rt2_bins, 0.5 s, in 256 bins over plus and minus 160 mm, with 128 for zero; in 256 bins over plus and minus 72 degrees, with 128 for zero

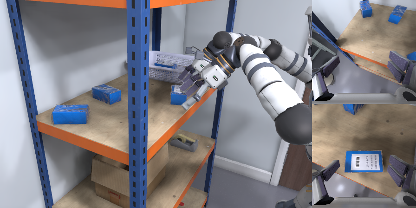R 565 127 1010, 54 22 -81, 38 -93 0, 120. L 466 351 1057, 63 28 -72, 38 -92 -3, 120. Camera 189 1062 1385, 42 -81 -42, -88 -48 3

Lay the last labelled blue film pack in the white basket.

0 137 131 105 128 128 128 0 128 128 128 128 128 128 0
